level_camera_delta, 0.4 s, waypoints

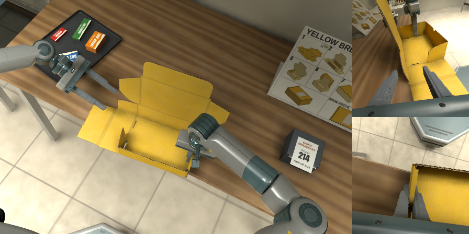R 148 1057 364, 0 100 0, -94 0 33, 8. L -156 994 559, 79 50 -35, -42 3 -91, 65. Base. Camera 1861, 8 89 45, 100 -9 0

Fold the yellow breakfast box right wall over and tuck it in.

R500507500500501500497 L512521539500502507455 B500500500
